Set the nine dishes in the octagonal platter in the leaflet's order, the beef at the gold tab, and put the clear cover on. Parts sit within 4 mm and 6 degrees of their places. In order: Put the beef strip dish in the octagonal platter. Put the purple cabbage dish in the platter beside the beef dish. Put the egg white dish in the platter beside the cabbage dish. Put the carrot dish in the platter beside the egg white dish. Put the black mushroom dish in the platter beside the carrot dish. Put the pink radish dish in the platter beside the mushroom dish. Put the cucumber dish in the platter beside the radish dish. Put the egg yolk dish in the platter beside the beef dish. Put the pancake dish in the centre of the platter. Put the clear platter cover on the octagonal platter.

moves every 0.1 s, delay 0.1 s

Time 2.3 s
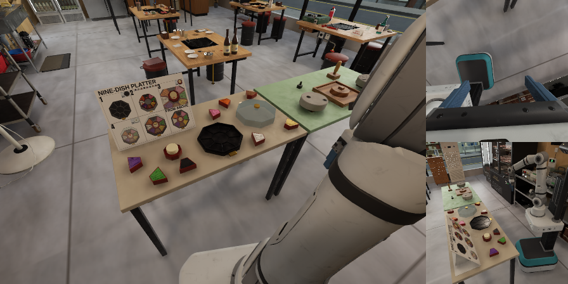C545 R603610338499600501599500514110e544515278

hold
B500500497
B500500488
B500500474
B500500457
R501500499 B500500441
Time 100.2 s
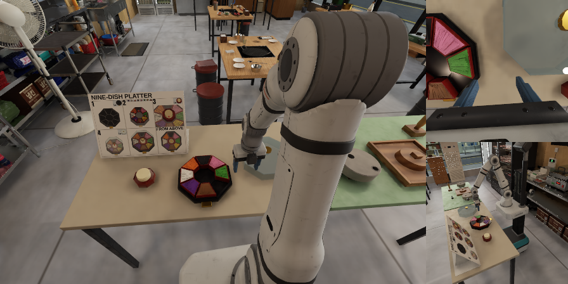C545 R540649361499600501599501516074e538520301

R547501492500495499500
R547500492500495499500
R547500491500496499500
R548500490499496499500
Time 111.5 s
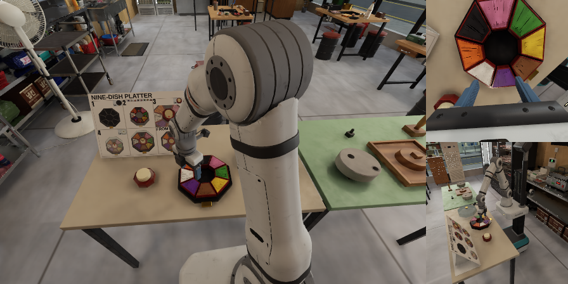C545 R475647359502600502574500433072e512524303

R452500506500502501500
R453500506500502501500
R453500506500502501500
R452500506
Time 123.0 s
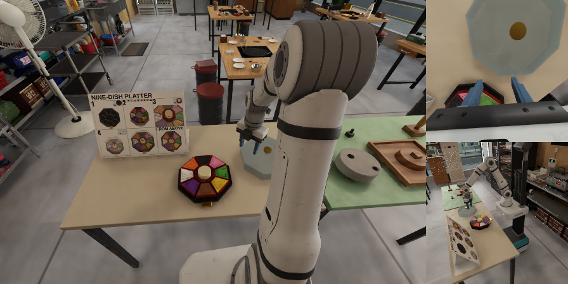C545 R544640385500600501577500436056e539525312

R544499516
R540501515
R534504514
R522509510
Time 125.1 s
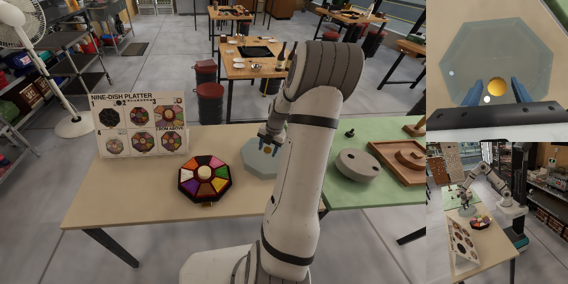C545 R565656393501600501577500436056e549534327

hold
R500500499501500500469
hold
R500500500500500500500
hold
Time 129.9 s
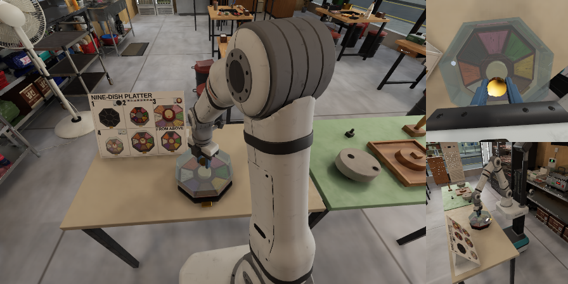C545 R493644366500600501577500436033e520522304

R500508500
R500508500
R500506501
R500504501
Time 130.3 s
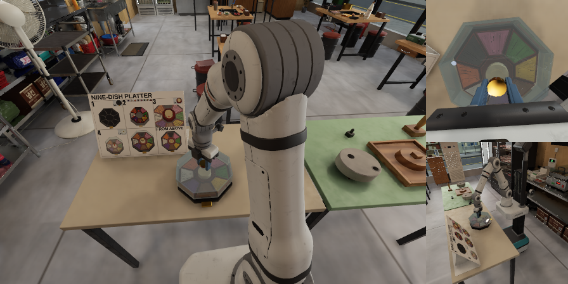C545 R493648366501600501577500436033e519523306

hold
hold
hold
R501499499
hold
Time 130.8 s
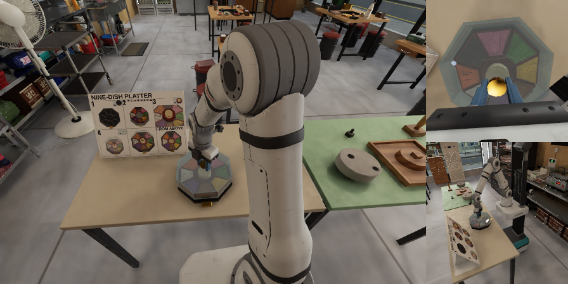C545 R493649366500600501577500436033e519524307

R501500499
R500501499
R500502499
R500502499
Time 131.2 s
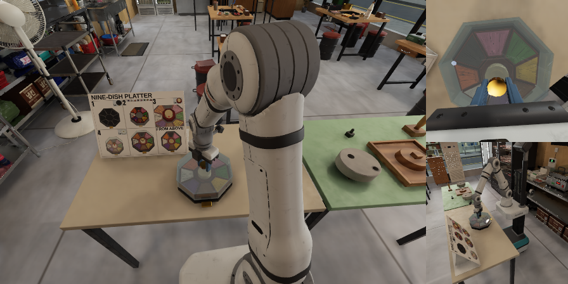C545 R494650366500600501577500436033e519524307

R500503500
R500503500
R500503500
R500502499
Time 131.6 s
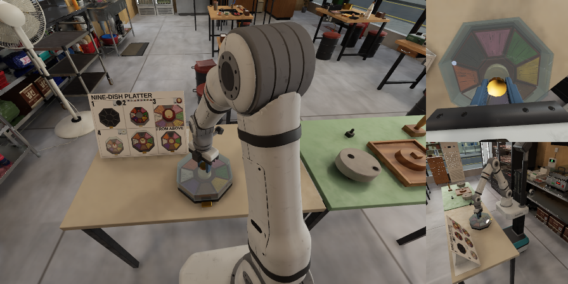C545 R494651366500600501577500436033e518524308

R500502499
R500501500
hold
R501502500
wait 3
R501503500
R501504500
hold
hold
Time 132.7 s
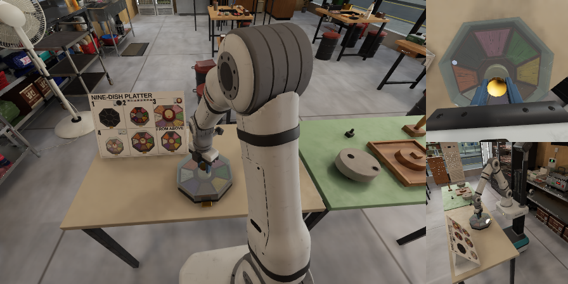C545 R493652366501600501577500436033e518525309

R501505500500500500537
R501504500
hold
R501501500
R500498500
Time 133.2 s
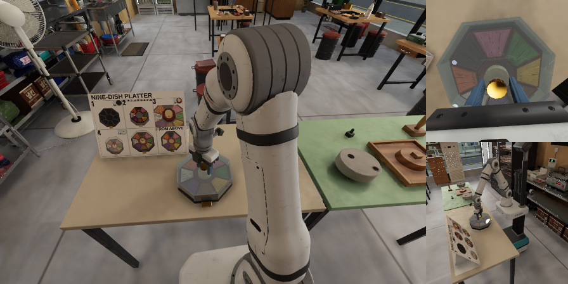C545 R494653366501600501577500436056e518525309

R500497500
hold
hold
hold
R499493500500500500540
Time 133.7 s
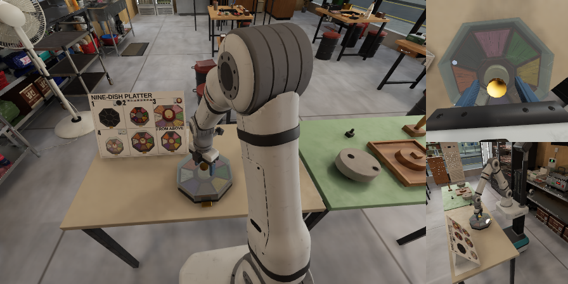C545 R494652366501600501577500436070e518525309

R499485499
R499474498
R501467498
R504460499500498500500
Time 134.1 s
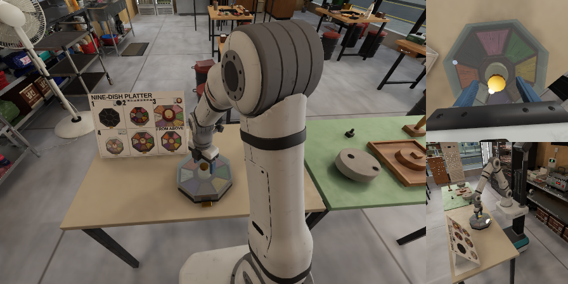C545 R493644365501600501577501436084e521521302

R509458498500495500500
R519463497499490500500
R528471496499486500500
R534482495500484500500
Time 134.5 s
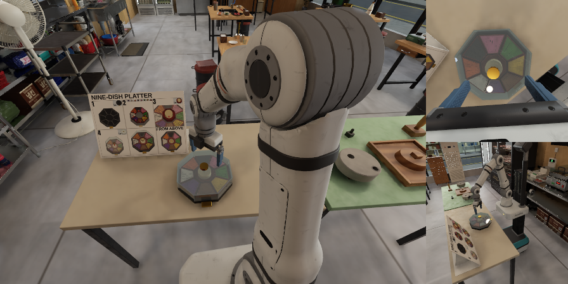C545 R499628364500600501583500444110e527518292

R537490495500484500500
R537494495500483499500
R536496496500483499500
R535496495500483499500
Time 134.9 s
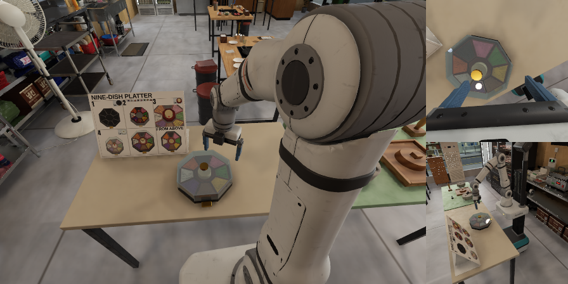C545 R514624362500600501594501466110e532516285

R534496495500483500500
R534495495500483500500
R536496495500483499500
R539496495500483499500
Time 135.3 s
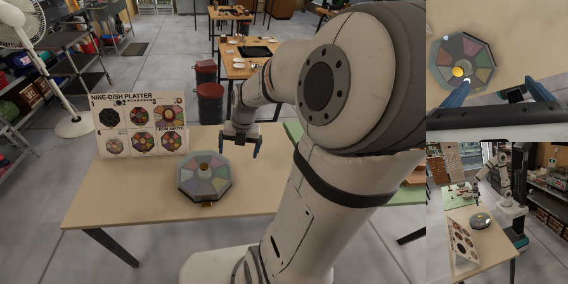C545 R528622360499600501599501490110e535515281

R540495495500484499500
R538494495500486499500
R534495495500488499500
R527496497500491499500
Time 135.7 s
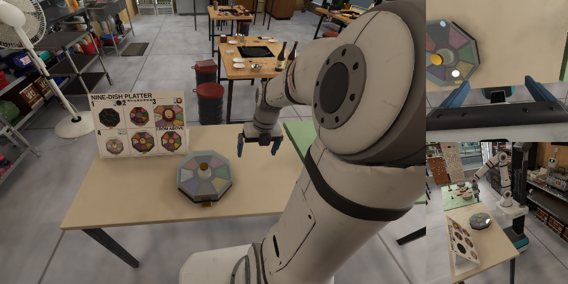C545 R544620358499600501599501512110e536515278

R519497499499494499500
R510498500
hold
hold
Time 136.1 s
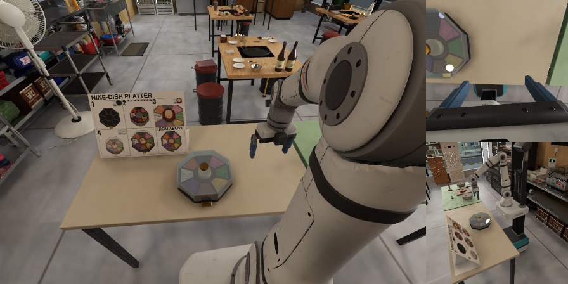C545 R551619357500600500598500519110e537515278

hold
R500500500
hold
hold
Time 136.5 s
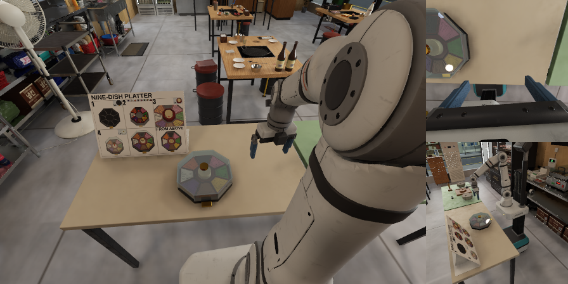C545 R551619357500600500598500519110e537515279

hold
hold
hold
hold
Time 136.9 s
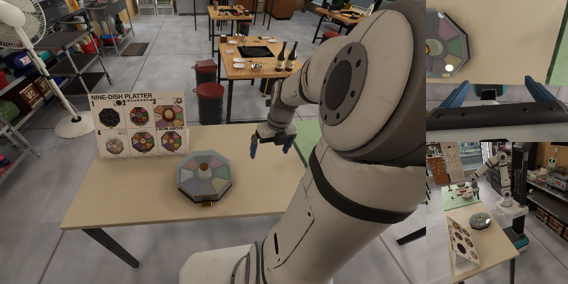C545 R551619357500600500598500519110e537515278

hold
hold
hold
hold
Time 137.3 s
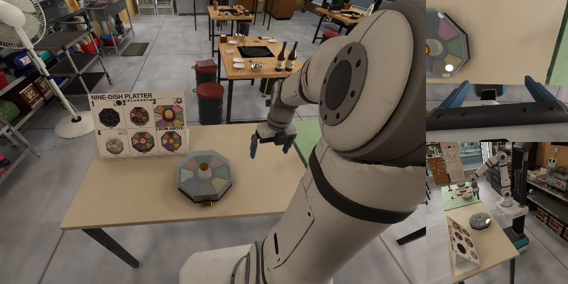C545 R551619357500600501598500519110e537515278

done
